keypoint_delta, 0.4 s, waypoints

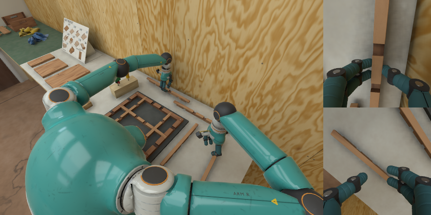R 194 657 368, -1 100 1, -20 -1 98, 34, tips 0 -26 145, 12 25 146, -12 25 146. L 10 759 891, 1 100 0, 67 -1 74, 12, tips 0 14 145, 12 -14 146, -12 -15 146. Base. Camera 794, -2 73 68, 100 3 0

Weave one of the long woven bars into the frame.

R559496449493499493510500504t500500499i500500500m500500500 L499467497492500490508500507t500475487i500520491m500519491
